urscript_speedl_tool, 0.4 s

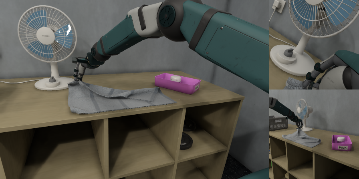R -256 236 779, -37 92 15, -41 -31 86, 0, tips 17 49 121, 27 49 123, 2 55 125. Camera 993, 1 34 94, 100 -4 0

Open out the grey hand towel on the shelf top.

speedl(in_tool([-0.030, 0.060, 0.116, -0.04, -0.02, -0.01]), a=5)
rq_move(254)
set_thumb([0.000, 0.000, 0.000])
set_index([0.000, 0.000, 0.000])
set_middle([0.000, 0.000, 0.000])
